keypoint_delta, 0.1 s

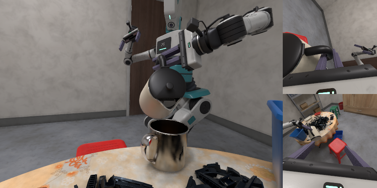R -96 -172 1017, -9 59 -80, -84 39 38, 128. L 59 -26 565, -68 33 66, -5 -91 41, 23. Camera 823, 1 17 99, 100 -3 0

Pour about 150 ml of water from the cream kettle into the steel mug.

R500500501501499500501499500 L501497500500520491498478510
